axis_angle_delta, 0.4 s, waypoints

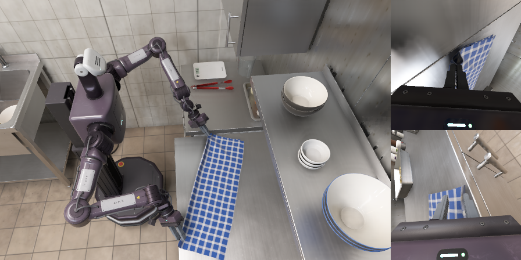R 402 -579 896, 38 -68 -63, -69 24 -68, 30. L 585 -14 889, 52 -47 -72, 71 -23 67, 2. Camera 463 -913 2172, 3 59 -81, 100 -8 -2

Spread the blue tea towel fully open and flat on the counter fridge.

right position: 1.8 4.5 4.1; rotation: 0.06 0.50 0.86 13.6
left position: 0.0 0.0 0.0; rotation: -0.39 -0.91 0.15 0.1; gripper: 0.0
